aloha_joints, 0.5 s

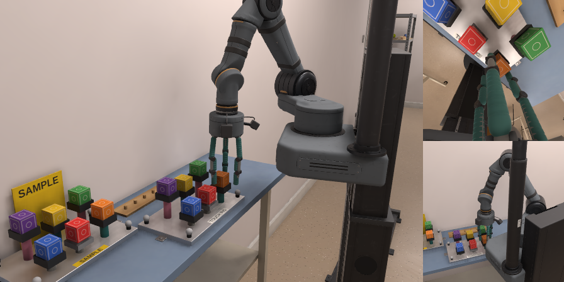R joints 59 -110 25 134 -6 24 -30, 315 78 97, 1 1 -100, 97 -26 1, 59. Torso joints 794. Base. Camera 46 1133 543, 27 -92 -29, -96 -28 0
[1.029, -1.914, 0.437, 2.332, -0.107, 0.417, -0.529, 0.46, 0.794, 0.000, 0.000, 0.000]

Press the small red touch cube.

[1.012, -1.901, 0.373, 2.332, -0.125, 0.489, -0.545, 0.47, 0.794, 0.000, 0.000, 0.000]
